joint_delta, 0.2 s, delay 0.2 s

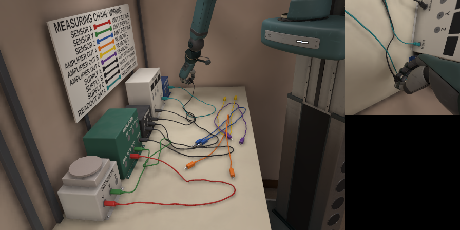R joints 75 70 86 -7 -89, 186 -597 108, -48 -53 -70, 85 -10 -51, 9, tips 15 35 124, 24 59 125, 6 58 125. Torso joints 849. Base. Camera 711 651 567, -28 -86 -44, -93 35 -9

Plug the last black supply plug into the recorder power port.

R476530433590255491t502522491i498490496m499490495
